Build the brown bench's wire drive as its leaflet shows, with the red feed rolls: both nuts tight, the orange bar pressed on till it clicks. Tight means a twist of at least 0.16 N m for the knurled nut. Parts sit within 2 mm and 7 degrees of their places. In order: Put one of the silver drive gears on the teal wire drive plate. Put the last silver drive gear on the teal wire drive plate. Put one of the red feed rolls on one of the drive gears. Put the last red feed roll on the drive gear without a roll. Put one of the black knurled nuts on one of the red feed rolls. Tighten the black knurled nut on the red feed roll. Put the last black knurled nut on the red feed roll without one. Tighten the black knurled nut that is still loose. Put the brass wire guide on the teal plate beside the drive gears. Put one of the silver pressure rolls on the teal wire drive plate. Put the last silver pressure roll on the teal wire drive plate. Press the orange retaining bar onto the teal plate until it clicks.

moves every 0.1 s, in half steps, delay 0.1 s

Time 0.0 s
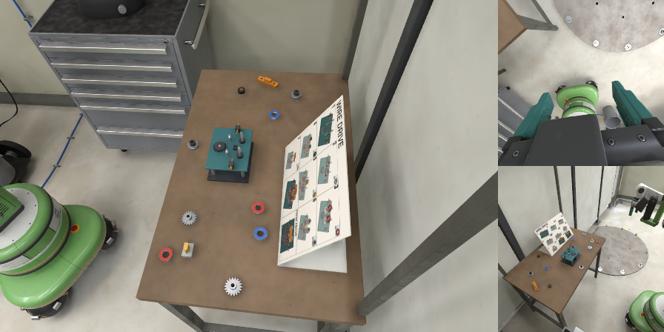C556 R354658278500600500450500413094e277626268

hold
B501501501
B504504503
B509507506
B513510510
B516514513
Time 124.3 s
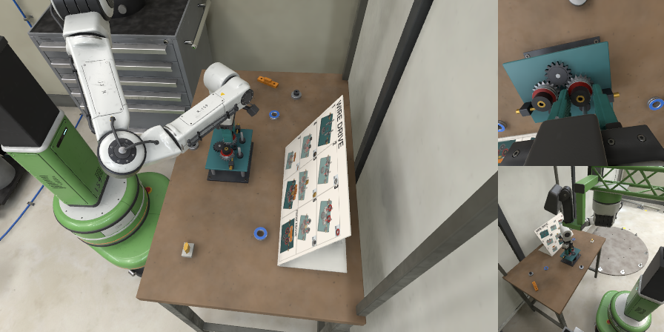C556 R473709422500600500502500600037e423641357

R500498500502380501500
R500500500500378500500e546436488
R500500500503378499500
R500498500502380501500
R500498500500380500500
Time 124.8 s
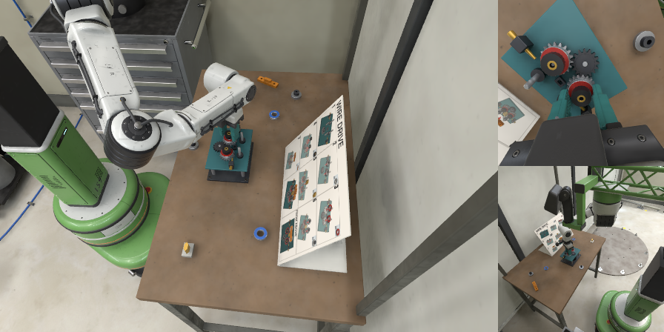C556 R473709422500600500411500545037e436623353

R499498502502380501500e544444509
R500498500502380501500
R501500498502380501500
R500500500500378500500
R498498499500378500500e542448523
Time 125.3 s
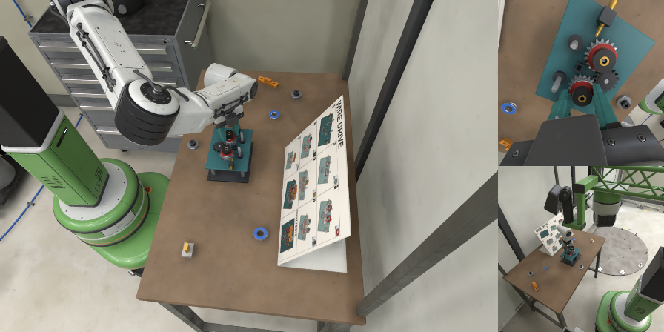C556 R473709422500600500420500440037e449607356

R498498499502378501500
R500498500502380501500
R502498501500380500500e539454531
R499498502500378500500
R499500502500378500500
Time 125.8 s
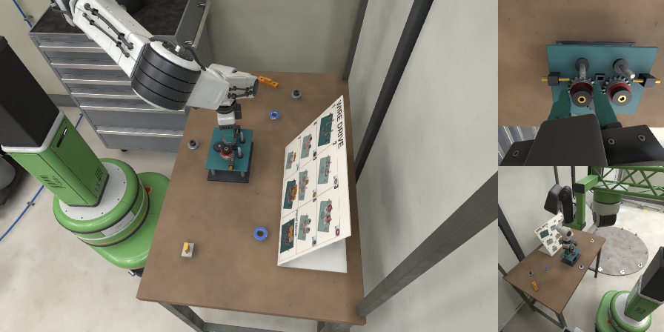C556 R473708422500600500520500402037e460593363

R500500500500382500483
R501498498500420500500
R500498500500468500500
hold
hold
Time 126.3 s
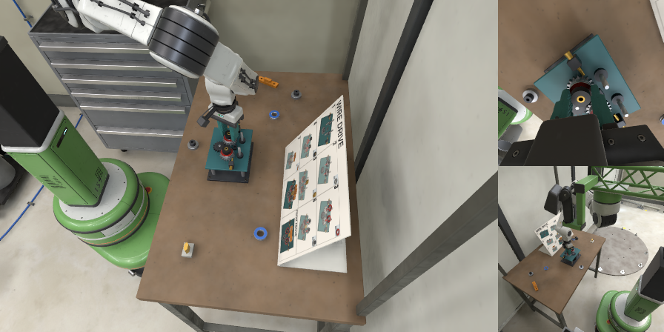C556 R473708422500600500585500447029e468584371

R500500500
R500500500500504500500
R500500500500540500500
R500500500500588500500e453552449
R500500500500614500500e437570436
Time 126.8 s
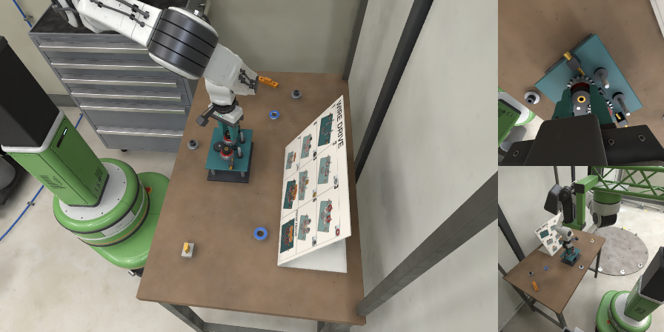C556 R473708422500600500578500438028e467586370

R500500500500620500500
R500500500500622500500e450558463
R499500502500622500500
R499500502500622500500
R499500502500620500500
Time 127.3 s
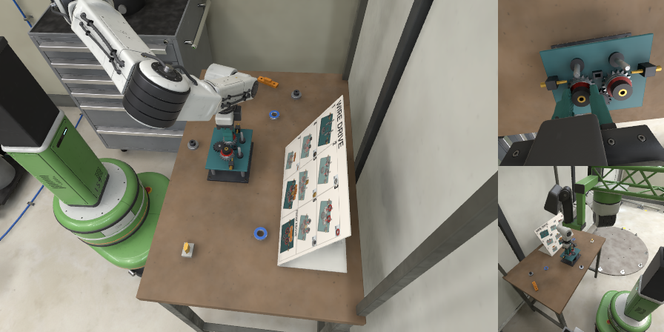C556 R473708422500600500480500402028e452602357

R499500502500620500500e454558482
R499500502500622500500
R499500502499622502500
R501500503499620502500e455564495
R501500503500620500500
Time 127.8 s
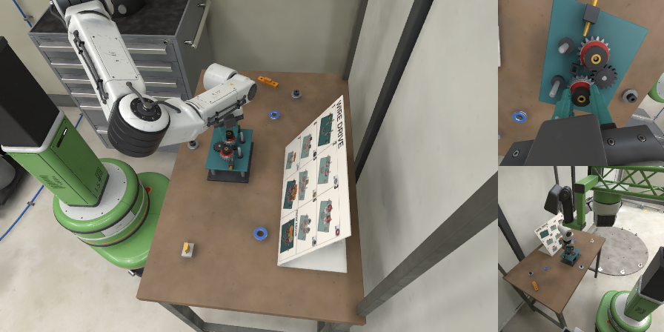C556 R473708422500600500403500475028e441616353

R501500503500622500500
R501500503500618500500e456566508
R501500503500614500500e461556511
R501500503500614500500
R501500503500616500500
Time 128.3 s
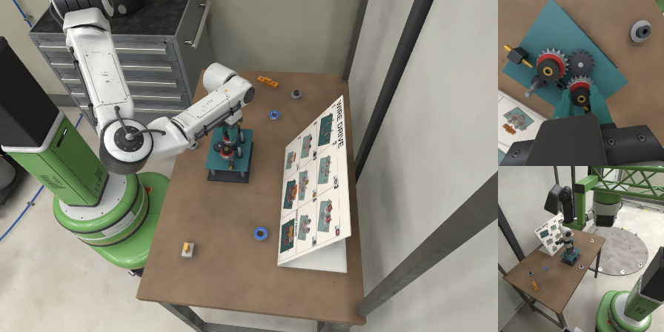C556 R472708422499600500433500575028e428633354

R503500503500620500500
R503500503500620500500e455572532
R504500501498620499500
R502500501498620499500e456572545
R502500501500590500500
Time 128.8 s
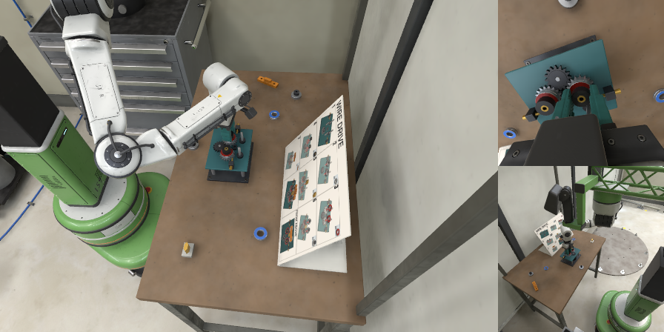C556 R472708422500600500536500593028e417649361

R502500501500542500500
hold
hold
R500500500500500500500
hold
